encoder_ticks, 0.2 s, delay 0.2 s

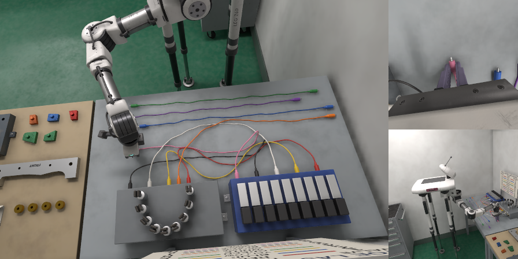R joints 73 82 -92 106 72 -93 106, 711 -201 14, 5 -17 -98, -96 -29 0, 13. Torso joints 608. Base. Camera 945 106 824, -38 -10 -92, -10 99 -6
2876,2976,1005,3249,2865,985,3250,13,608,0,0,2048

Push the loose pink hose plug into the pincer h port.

2875,2997,1032,3255,2890,977,3171,0,608,0,0,2048
